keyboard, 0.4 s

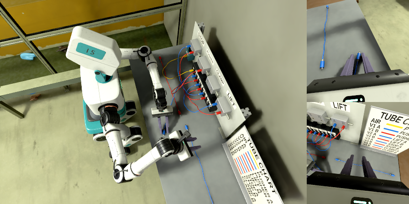R 180 1007 260, 62 74 25, 38 0 -92, 34. L 27 1243 401, 9 74 -66, -99 0 -13, 30. Base. Camera 2109, -3 90 44, 100 3 0

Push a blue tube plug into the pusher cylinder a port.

L> x30
